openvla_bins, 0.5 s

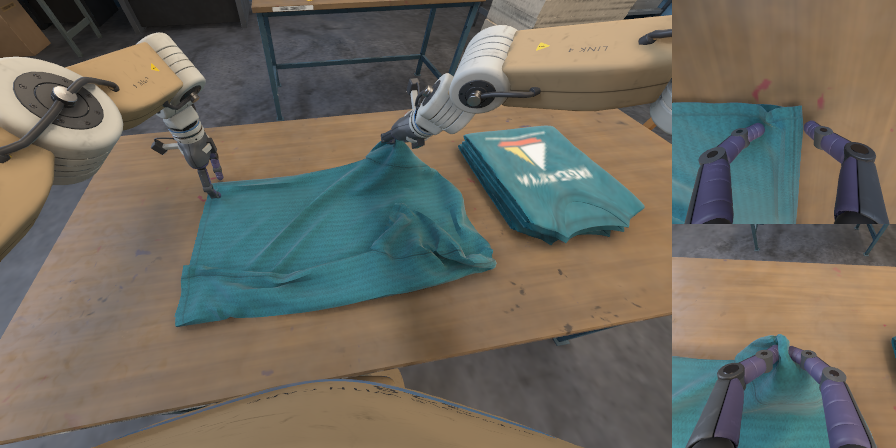R 149 -207 619, -11 -10 99, 99 -13 9, 2, tips 0 -10 147, 0 9 147. L -301 -101 640, 0 55 83, -15 -82 55, 46, tips 0 32 146, 0 -31 146. Base. Head 0 54. Camera 481, 0 -58 -81

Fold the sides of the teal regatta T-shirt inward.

128 128 128 128 128 128 0 128 128 128 128 128 128 128 131 131 128 128 128 93 128 128 128 128 128 128 128 128 128 128 128
